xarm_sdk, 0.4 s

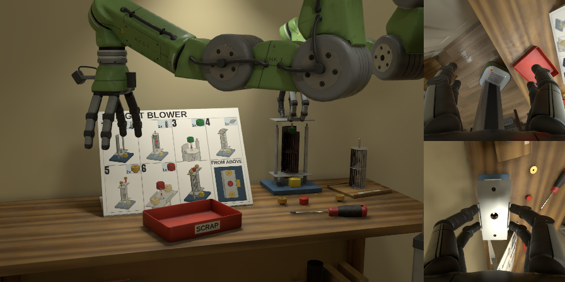R 566 -426 1088, 0 0 -100, -85 53 0, 51, tips 19 -33 146, 18 33 146, -18 33 146, -18 -33 146. L 516 279 1113, 0 0 -100, 45 -89 0, 126, tips 18 74 147, 18 -74 147, -18 -74 147, -18 74 147. Base. Camera -372 916 1298, 68 -71 -18, -72 -69 0
right.set_servo_cartesian([565.5, -425.5, 1087.6, -179.9, -0.1, -122.3])
right.set_gripper_position(342)
right.move_thumb(18.7, -33.4, 146.3)
right.move_index(18.4, 33.4, 146.1)
right.move_middle(-18.4, 33.3, 146.1)
right.move_ring(-18.4, -33.4, 146.2)
left.set_servo_cartesian([516.3, 279.2, 1113.2, 179.9, 0.1, 26.5])
left.set_gripper_position(850)
left.move_thumb(18.4, 74.0, 146.6)
left.move_index(18.4, -74.1, 146.5)
left.move_middle(-18.4, -74.1, 146.5)
left.move_ring(-18.4, 74.1, 146.5)
base.move(0.0, 0.0, 0.0)

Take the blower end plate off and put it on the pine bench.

right.set_servo_cartesian([541.5, -364.3, 1102.8, -180.1, -0.1, -119.7])
right.set_gripper_position(241)
right.move_thumb(18.7, -20.7, 143.6)
right.move_index(18.4, 14.7, 141.6)
right.move_middle(-18.4, 15.7, 141.8)
right.move_ring(-18.4, -14.0, 141.6)
left.set_servo_cartesian([516.2, 279.3, 1113.1, 179.9, 0.1, 26.5])
